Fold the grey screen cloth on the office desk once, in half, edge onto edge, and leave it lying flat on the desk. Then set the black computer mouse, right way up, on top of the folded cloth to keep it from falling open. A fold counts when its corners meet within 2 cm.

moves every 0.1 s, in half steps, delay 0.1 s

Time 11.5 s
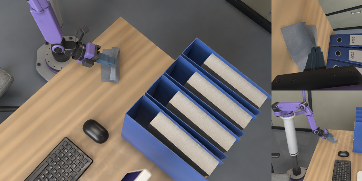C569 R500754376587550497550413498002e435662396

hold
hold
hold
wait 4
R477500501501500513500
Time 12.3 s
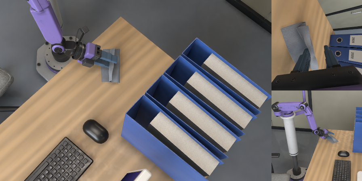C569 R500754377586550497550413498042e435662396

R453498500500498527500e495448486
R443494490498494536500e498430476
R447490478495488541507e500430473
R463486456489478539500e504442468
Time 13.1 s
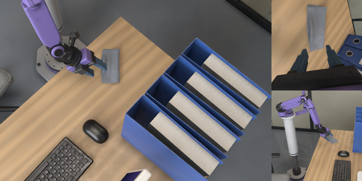C569 R487750363557582504580444523054e437643385

R495494419483470527500
R493498418484470525500
R494500414483468527510
R493504401482466529500
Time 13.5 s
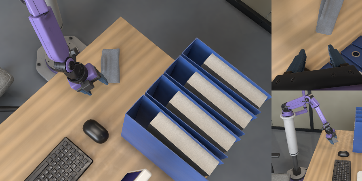C569 R486748345539592504580464547064e443642378

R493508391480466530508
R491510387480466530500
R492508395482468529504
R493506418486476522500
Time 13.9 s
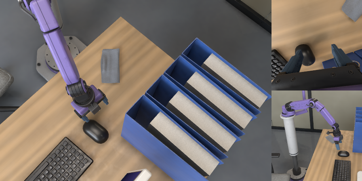C569 R485749322518598497570489571082e450653371

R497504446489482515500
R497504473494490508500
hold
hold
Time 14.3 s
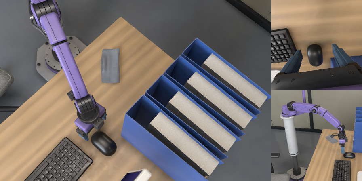C569 R485750309506599491560503580086e453666369

R502500501
hold
hold
R504502495497502498500
R511504485492504491500
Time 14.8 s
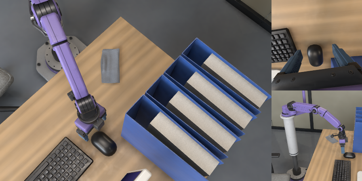C569 R485750309506599491560503580086e453666369

R518506476487504483500
R521508468484506481500
R521510468483508480500
R521512471483508480500
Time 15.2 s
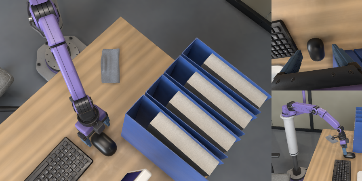C569 R489752303518596480564504577086e452667369

R518518476487506483500
R517528480
R513536482
R512534487
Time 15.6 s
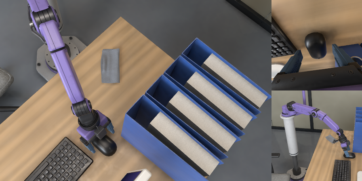C569 R493757298526593473567503574086e451673368

R508524493
hold
hold
R500500497498500499460
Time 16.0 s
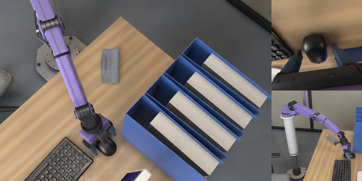C569 R494761297526593473567503574086e453683369

R500500500498500499460
R500500500500500500460
R500500500500500500460
hold
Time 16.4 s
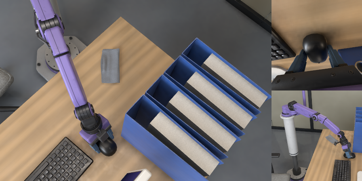C569 R494761297526593473567503574060e453683369

hold
hold
hold
R500476500
R500452503
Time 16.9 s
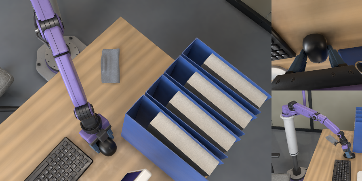C569 R494761297526593473567503574060e453682369

R501444518500506500500
R505450541502512501500
R506464564502520501500e504406525
R505484585500528500500e504420538
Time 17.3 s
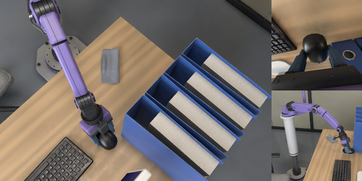C569 R495749303524593471572503570060e453665370

R503496591500530500500e515432541
R503498587502528501500
R503500581502526501500
R505500578501526498500
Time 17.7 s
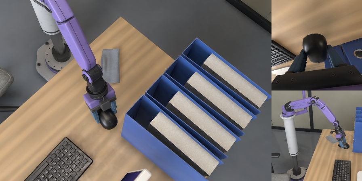C569 R495748322517593466585504553060e455649378

R504500575501526498500e512480541
R504500580502528501500
R504500590502530501500
R505498598500532500500
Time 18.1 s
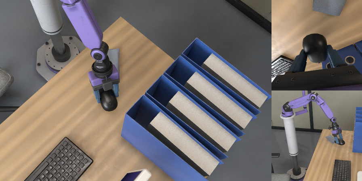C569 R496748340510593464594504535060e459643387

R504498600500534500500
R506500601500534500500
R506500601501534498500
R504504590501530498500
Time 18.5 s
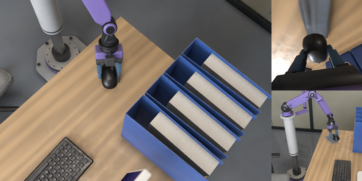C569 R496748362501592462599504511060e462640401

R503512574500524500500
R502524548502516501500
R501534523
R500530507
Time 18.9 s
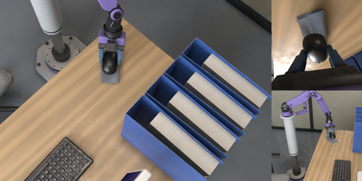C569 R497751376494593463600504495060e466641411

R500514503
hold
R501500498
hold
R498506499
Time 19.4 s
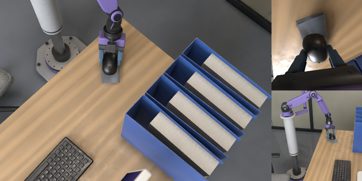C569 R497754376495593463600504495060e467644410

R498518499
R500526500498500499500
R500526500
R498518499
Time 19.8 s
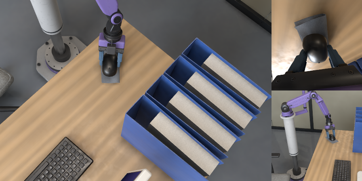C569 R497758376495593462600503495060e468647410

R500508500
hold
hold
R500502500500500500520
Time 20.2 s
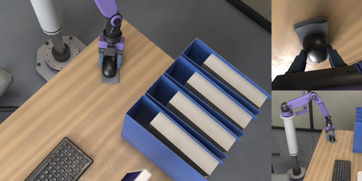C569 R496760376495592462600503495060e468649410

hold
R500500500
hold
hold
hold
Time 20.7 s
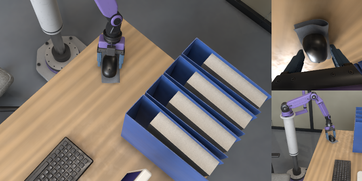C569 R496760376495592462600503495080e468649410

R500498500500500500485
R502482507
R502464514500500500503
R501450516
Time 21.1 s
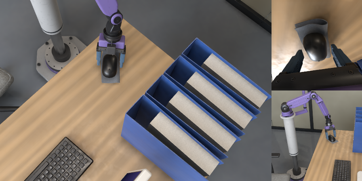C569 R497758377495592462600503495080e468648410

R502442511500500500522
R502432507
R500428503500500500504
R497440500
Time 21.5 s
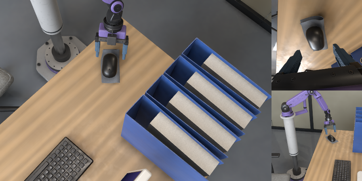C569 R497744379496592462600503495094e465637414

R500458500
R500480500
hold
hold
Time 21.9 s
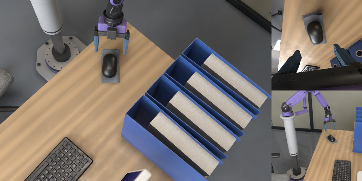C569 R497736379496592462600503495094e461629415

hold
hold
hold
hold
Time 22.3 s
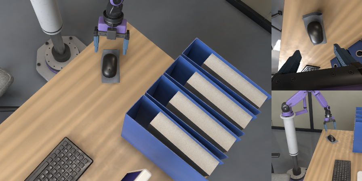C569 R497736379495592462600503495094e462629415

hold
hold
hold
hold
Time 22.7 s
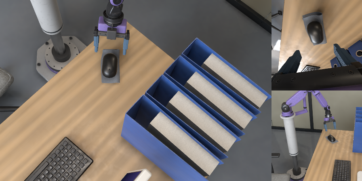C569 R497736379495592462600503495094e462629415

done
